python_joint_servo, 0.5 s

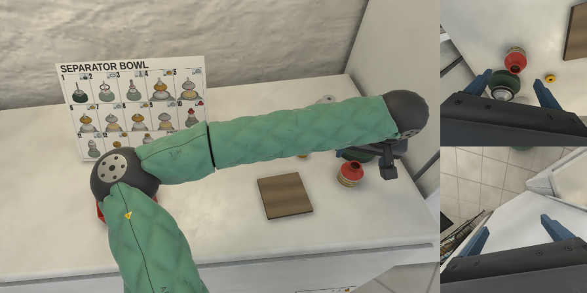R joints 95 51 -66 109 -77 115 -118, 692 -262 239, 0 0 -100, 0 100 0, 110. L joints 103 45 -91 115 87 -87 65, 735 140 101, 26 -2 -97, 9 100 0, 89. Torso joints 505. Camera 285 348 662, 59 21 -78, 24 -97 -8
right.servo_j([1.661, 0.882, -1.146, 1.897, -1.349, 2.013, -2.066])
right.gripper.move(0.110)
left.servo_j([1.793, 0.791, -1.589, 2.011, 1.525, -1.516, 1.130])
left.gripper.move(0.089)
torso.move(0.505)

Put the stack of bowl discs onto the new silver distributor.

left.servo_j([1.792, 0.793, -1.589, 2.011, 1.524, -1.516, 1.129])
left.gripper.move(0.086)
